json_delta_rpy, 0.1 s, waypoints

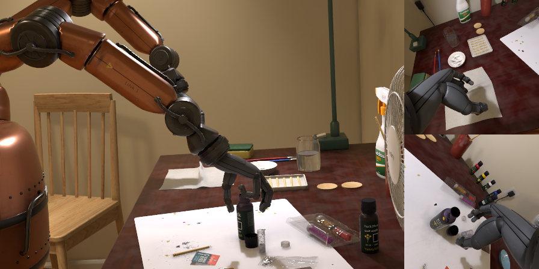R 689 -249 84, 0 1 -100, 100 0 0, 48, tips 13 9 105, 20 70 105, 5 69 105, -8 34 56. L 533 218 131, -25 -50 -83, -87 -25 41, 33, tips 13 -8 105, 13 -71 106, 5 -37 62, -9 -33 56. Camera 722 -1500 503, -8 97 -21, 99 7 -8

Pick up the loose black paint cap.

{"right": {"position": {"x": 1.7, "y": -1.1, "z": -5.7}, "rotation": {"roll": -0.3, "pitch": 0.3, "yaw": -0.2}, "thumb": {"thumb_x": 0.2, "thumb_y": 0.3, "thumb_z": 0.0}, "index": {"index_x": 0.0, "index_y": 0.2, "index_z": 0.0}, "middle": {"middle_x": 0.0, "middle_y": -0.1, "middle_z": 0.2}, "ring": {"ring_x": -0.1, "ring_y": 0.0, "ring_z": -0.2}}, "left": {"position": {"x": -3.1, "y": -13.8, "z": 4.7}, "rotation": {"roll": -3.5, "pitch": 3.0, "yaw": 2.7}, "grip": 0.40, "thumb": {"thumb_x": 0.0, "thumb_y": -0.8, "thumb_z": -0.6}, "index": {"index_x": 0.0, "index_y": -0.2, "index_z": 0.0}, "middle": {"middle_x": 0.0, "middle_y": -0.1, "middle_z": -1.5}, "ring": {"ring_x": 0.0, "ring_y": 0.0, "ring_z": 0.1}}}
